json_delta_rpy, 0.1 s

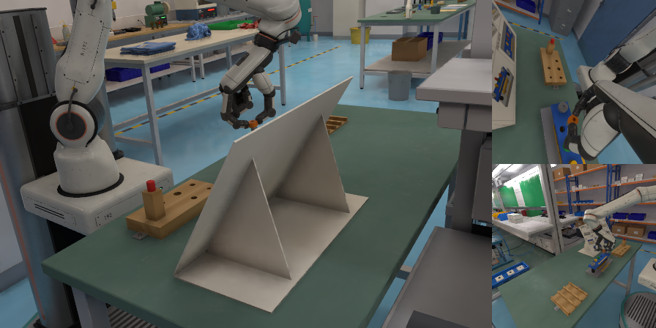R 419 251 115, 10 10 -99, -64 -76 -14, 7, tips 24 46 154, 26 85 157, 9 63 90, -15 60 80, -31 60 72. Base. Camera 1080 -645 465, -57 73 -37, 81 59 -7

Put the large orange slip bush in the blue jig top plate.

{"arm": {"position": {"x": 1.7, "y": 1.5, "z": -4.9}, "grip": 0.00}}
